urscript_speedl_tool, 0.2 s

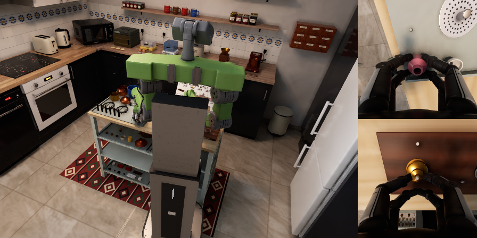R 129 1049 1445, 1 100 2, 94 0 -34, 16, tips 17 -15 145, 18 16 145, -18 5 141, -18 -5 141. L -261 1079 1491, 0 100 0, 50 0 86, 16, tips 19 16 146, 18 -17 146, -18 -17 145, -18 17 146. Base. Camera 1109, 3 58 82, 100 -6 0

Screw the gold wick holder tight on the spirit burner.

speedl(in_tool([0.004, -0.040, 0.000, 0.00, 0.00, 2.01]), a=5) # right
rq_move(254) # right
set_thumb([0.000, 0.000, 0.000]) # right
set_index([0.000, 0.000, 0.000]) # right
set_middle([0.000, 0.000, 0.000]) # right
set_ring([0.000, 0.000, 0.000]) # right
speedl(in_tool([0.000, 0.000, 0.000, 0.00, 0.00, 0.00]), a=5) # left
rq_move(252) # left
set_thumb([0.000, 0.000, 0.000]) # left
set_index([0.000, 0.000, 0.000]) # left
set_middle([0.000, 0.000, 0.000]) # left
set_ring([0.000, 0.000, 0.000]) # left
set_base([0.000, 0.001, 0.00])
